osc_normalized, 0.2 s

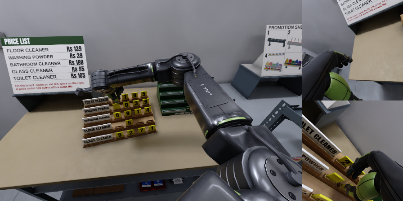R 605 -197 150, -2 -23 -97, 92 -39 7, 17, tips 15 31 124, 24 63 125, 7 63 126, -10 41 66, -21 39 59. L 450 277 335, 0 0 -100, -100 0 0, 96, tips 15 12 123, 21 -106 124, 4 -106 125, -13 -107 122, -28 -104 102. Base. Head -36 40. Camera 92 -49 569, 62 -45 -64, -59 -81 0

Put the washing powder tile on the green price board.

[0.134, 0.264, 0.002, 0.030, -0.001, 0.018, 0.64, 0.000, 0.000, 0.000, 0.000, 0.000, 0.000, 0.000, 0.000, 0.000, 0.000, 0.000, 0.000, 0.000, 0.000, 0.000, 0.000, 0.003, -0.001, 0.000, 0.000, 0.000, -1.00, 0.000, 0.000, 0.000, 0.000, 0.000, 0.000, 0.000, 0.000, 0.000, 0.000, 0.000, 0.000, 0.000, 0.000, 0.000, 0.000, 0.000, 0.000, 0.000, 0.000]
